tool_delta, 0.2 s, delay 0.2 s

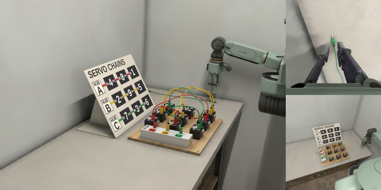R 400 528 1805, 0 100 0, -58 0 -81, 23. Base. Camera 604, 1 30 95, 100 -3 0

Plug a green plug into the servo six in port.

R500500516 B500500500
